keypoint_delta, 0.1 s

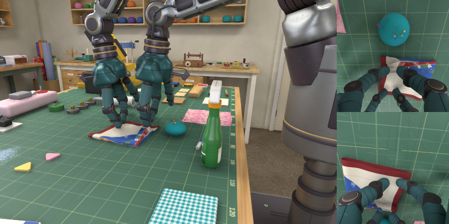R -186 305 833, 15 99 -3, 18 1 98, 16, tips 0 -24 232, 37 161 210, 0 21 235, -37 164 207. L -69 281 788, -12 99 4, -27 1 -96, 17, tips 0 25 232, 37 -164 207, 0 -21 234, -37 -164 206. Camera 336, 0 31 95, 100 0 0

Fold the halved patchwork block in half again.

R500503500499500496500500505t500499501i500505496m500501500r500500500 L490513505497499498497499499t500500500i500500500m500499500r500501501
